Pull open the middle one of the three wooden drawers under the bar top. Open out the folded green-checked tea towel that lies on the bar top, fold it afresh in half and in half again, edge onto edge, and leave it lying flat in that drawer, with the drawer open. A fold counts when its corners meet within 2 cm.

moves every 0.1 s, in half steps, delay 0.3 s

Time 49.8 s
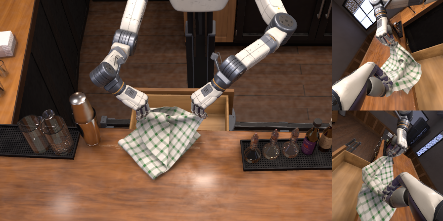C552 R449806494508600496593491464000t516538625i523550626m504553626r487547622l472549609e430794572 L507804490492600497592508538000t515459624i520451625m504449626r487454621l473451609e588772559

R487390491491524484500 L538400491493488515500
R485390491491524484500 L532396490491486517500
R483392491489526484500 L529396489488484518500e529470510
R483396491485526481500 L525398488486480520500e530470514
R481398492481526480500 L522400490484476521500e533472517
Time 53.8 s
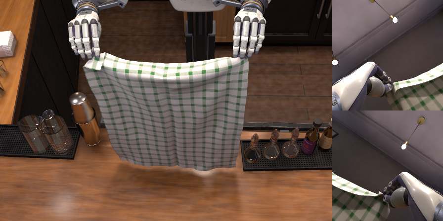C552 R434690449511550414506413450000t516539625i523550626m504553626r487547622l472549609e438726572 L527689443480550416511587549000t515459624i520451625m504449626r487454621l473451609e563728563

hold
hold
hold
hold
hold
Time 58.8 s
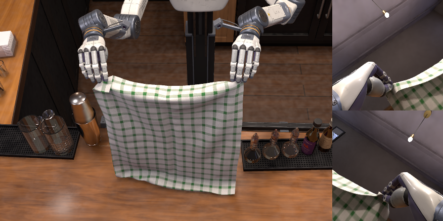C552 R434722455514556419510417444000t516539625i523551626m504553626r487547622l472549609e433774566 L527722450477556420516583554000t515459624i520451625m504449626r487454621l473451609e591753560

R498582563515474505500 L506582562515526495500
R500578565515472505500 L506578566516528493500e567508535
R499576567517470505500 L505578568516530493500
R499576571517470507500 L504576572516530491500
R500574575519470510500 L504574574518528489500
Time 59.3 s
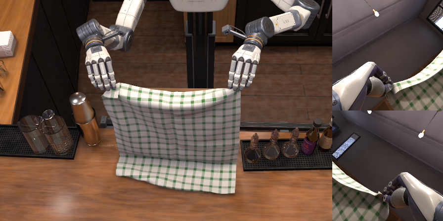C552 R435745470526566429523424439000t516539625i523551626m504553626r487547622l472549609e424792574 L528745465466566433530576558000t515459624i520451625m504449626r487454621l473451609e609761567

R501570578520472512500 L504570576519528485500
R501566580522472514500 L503566578519528483500
R503564580523472517500 L503562582520528481500
R503560580523474517500 L503560582522526480500
R503560582523476519500e476518528 L503560582521526478500
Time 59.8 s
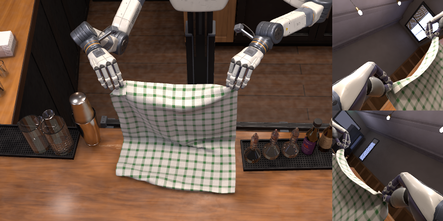C552 R436765490535578448545437436000t516539625i523551626m504553626r487547622l472549609e416803583 L529765485459578453552562559000t515459624i520451625m504449626r487454621l473451609e622762576

R504562584522476521500 L502562584521524478500
R504562584522478521500 L502562586519522477500e519496518
R504564586521480520500 L502564586517520477500e515492517
R503564588519482520500e462520552 L501562588517518477500
R505562589518482522500e447510563 L499564587517518477500
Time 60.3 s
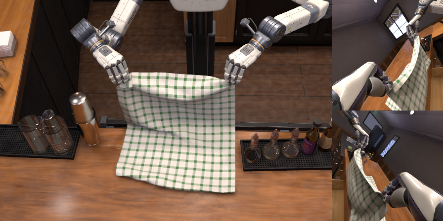C552 R437780510530590469565457438000t516539625i523551626m504553626r487547622l472549609e410808590 L530780505466590473572543555000t515459624i520451625m504449626r487454621l473451609e627763581

R505564589516484521500e435498571 L499564587515516476500
R504564586515486519500e448502571 L500564586512514478500
R504566584515488517500 L502566586510510480500
R507566581513490517500 L503566582510508481500
R506566574510494514500 L502568576509506485500
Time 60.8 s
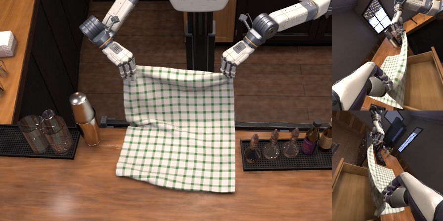C552 R439797533515598488581481444000t516539625i523551626m504554626r487547622l472549609e399812605 L531797528483598491587520546000t515459624i520451625m504449626r487454621l473451609e631763585

R505564570508496512500 L501566569507506487500
R504566566508496510500 L501566567506504489500
R504566564506496509500 L502566565506504489500
R503564560504496509500e501520569 L501564559506502491500
R504560554505498507500 L502560555503502493500
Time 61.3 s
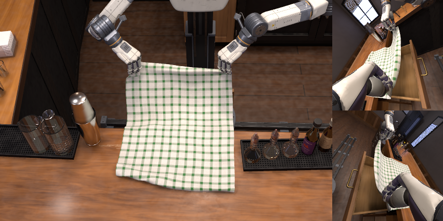C552 R440815554502600499586498449000t516540625i523551626m504554626r487547622l472549609e393817624 L533815549498600499591503541000t515459624i520451625m504449626r487454621l473451609e633766588

R503552545503500505500 L501550545501502494500
R503540535503500505500 L501540535501500496500
R502524521 L500524520
hold
hold
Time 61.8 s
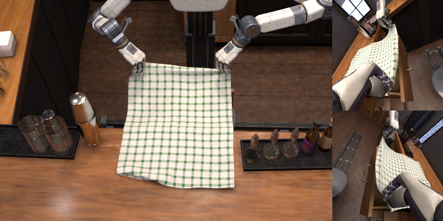C552 R440831569495600503587506451000t516540625i523551626m504554626r487547622l472549609e393821642 L533830565505600502592494539000t515459624i520451625m504449626r487454621l473451609e634772590

hold
hold
hold
L500500498
hold
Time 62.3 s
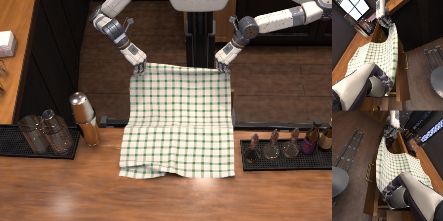C552 R441834572494600504587507451000t516540625i523551626m504554626r487547622l472549609e393822645 L533834567506600503592493539000t515459624i520451625m504449626r487454621l473451609e634774590

hold
hold
hold
hold
hold
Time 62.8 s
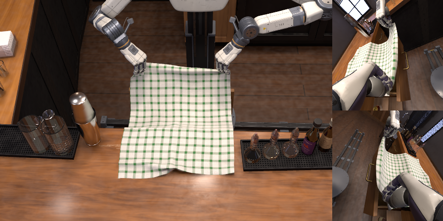C552 R441834572494600504587507451000t516540625i523551626m504554626r487547622l472549609e393822645 L533834567506600503592494539000t515459624i520451625m504449626r487454621l473451609e634774590

R499514514 L501514515
R501528529 L501528529
R503540539 L503540539
R502544541 L502546541e502522511
R502550541 L502552541e500520508
R501554539 L501552539e500528510
R501554535 L501552535
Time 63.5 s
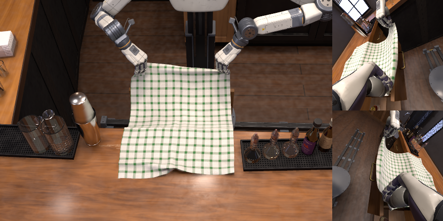C552 R441840578494600504587507451000t516540625i523551626m504554626r487547622l472549609e394823652 L534840573506600503592493539000t515459624i520451625m504449626r487454621l473451609e634776592

R502550531 L502552531
R501544525e522504545 L503544525
R500538520 L502538521
R500522512 L502524513
R499508504
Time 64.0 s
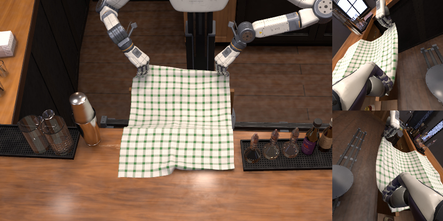C552 R442854588494600504587507451000t516540625i523551626m504554626r487547622l472549609e400824670 L534854582506600503592494539000t515459624i520451625m504449626r487454621l473451609e635785595

hold
hold
R500500500
hold
hold
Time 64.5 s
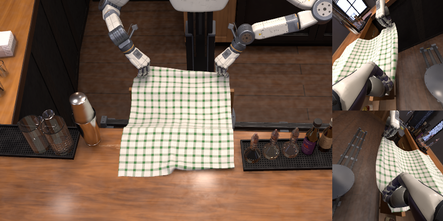C552 R441857589494600504587507451000t516540625i523551626m504554626r487547622l472549609e401824673 L534857584506600503592494539000t515459624i520451625m504449626r487454621l473451609e635787596

hold
hold
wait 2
R499470485 L499470485
R499438471 L497438471
R497416461498500498500 L498416459
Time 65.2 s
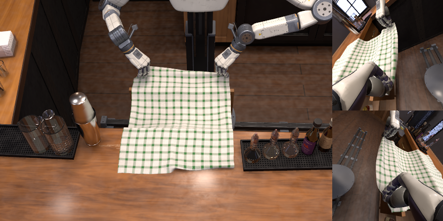C552 R442857589494600504587507451000t516540625i523551626m504554626r487547622l472549609e401824673 L535857584506600503592494539000t515459624i520451625m504449626r487454621l473451609e635787596

R498408457e471492419 L498408457
R498404457e470488411 L498402457500500502500
R498400459e471480405 L498398459
R497400461500500498500 L499400461
R497398463498500498500 L499400461500500502500
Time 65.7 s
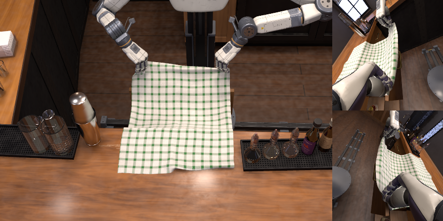C552 R441836579495600503587506451000t516540625i523551626m504554626r487547622l472549609e394822655 L534836574505600502592494539000t515458624i520451625m504449626r487454621l473451609e635775593

R497398463498500498500e459436419 L497398463e498450491
R497398463499500496500e460428423 L499398465499500504500e496452491
R497398465499502496500e472434425 L499396465e495456493
R498396467499502496500e476428432 L499396465497498504500
R500398467497502495500e484430436 L500398467497498504500
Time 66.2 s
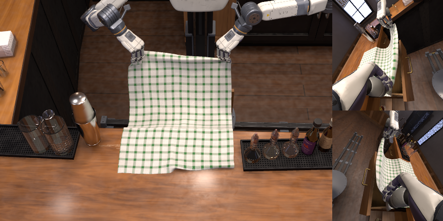C552 R440812570496600502587504451000t516540625i523551626m504554626r487547622l472549609e387813636 L533812565504600502592496539000t515458624i520451625m504449626r487454621l473451609e635765591

R498396467497502495500e487428442 L500396467497498506500
R498396469495504493500e492432447 L500396469497496507500
R495394471494506491500e497438453 L499396471496494509500
R497394473492508486500e497438463 L501396474495492513500
R497396475491508484500e500444467 L501396474493490515500
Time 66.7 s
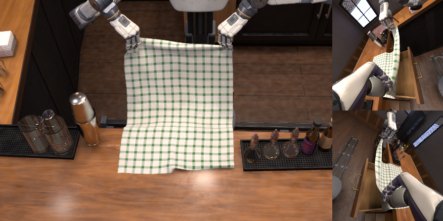C552 R440783561501600499586499449000t516540625i523551626m504554626r487547622l472549609e380791616 L533782556499600499591502541000t515459624i520451625m504449626r487454621l473451609e633753589

R497396475489510484500 L501396474491488517500
R496396477487512483500 L503396476490488519500
R497394475487514483500 L503396474490488519500
R497398475487512483500 L503398476488488518500
R496398477487512483500 L500398478489488516500e492468500
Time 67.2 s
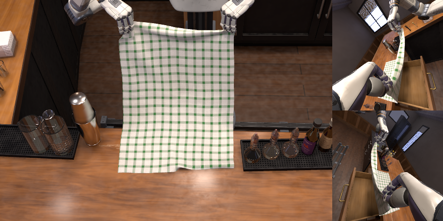C552 R439755554514599490580483443000t516540625i523551626m504554626r487547622l472549609e382777605 L533755549485599492586517548000t515459624i520451625m504449626r487454621l473451609e631746589

R497400483487512483500 L501400482489488516500e489464502
R497402485487512485500 L501402486489490516500e490470500
R498402487487510485500 L501400486487490516500e488470500
R497400483485512485500 L501400484486488518500
R498406481483514482500 L502406480484484517500
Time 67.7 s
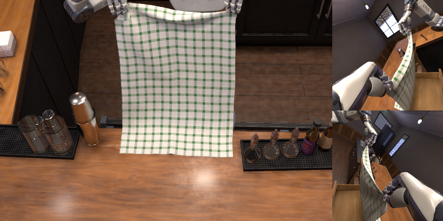C552 R439728548526594477570466438000t516540625i523551626m504554626r487547622l472549609e386765597 L532728543472594481577534554000t515459624i520451625m504449626r487454621l473451609e629738589

R497418473481518482500 L501418472482480519500
R497440463479522482500 L499438463482478521500
R496470446479526484500 L496470446480476519500
R497496432480526486500e506532489 L497498432481474517500e500504498
R497512422482526488500e511538486 L497512422483476513500e499508494
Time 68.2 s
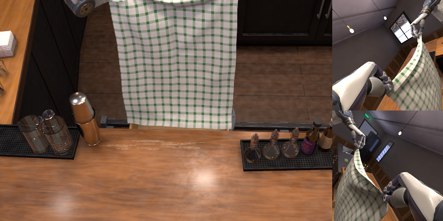C552 R439705541535584459554446435000t516540625i523551626m504554626r487547622l472549609e390755592 L532705536461584463561554559000t515458624i520451625m504449626r487454621l473451609e625731588

R498516416484524489500 L497514418486476511500
R498514416487522491500 L496514418488478510500
R497510420489520494500 L493512419488480508500
R496506424491518496500 L495506422491482504500
R498504424492516498500 L496504424493484503500e470496474
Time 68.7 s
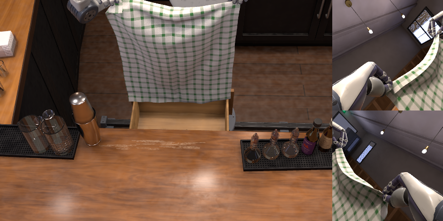C552 R438706520532573440534432435000t516540625i523551626m504554626r487547622l472549609e392763589 L531706515462574444541568561000t515458624i520451625m504449626r487454621l473451609e623733585

R498504424494514499500 L496502426495486503500e468494476
R498502426494514499500 L496504428495486503500
R498502428496512499500 L496502428496488501500
R498500428496510499500 L496502428496490501500
R499500433496510499500 L497500432496490501500
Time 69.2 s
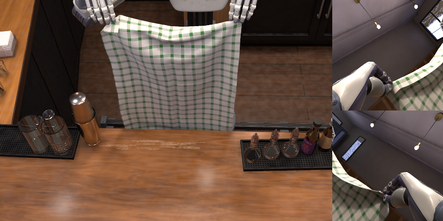C552 R436707502525569432524428435000t516540625i523551626m504554626r487547622l472549609e397763584 L530707497468569436531572562000t515458624i520451625m504449626r487454621l473451609e617733579

R498500438496508499500 L498500438496492501500
R498500449498506500500 L498500449498494502500e470494484
R500500459498504500500 L498500459
R500500478 L498498477
hold
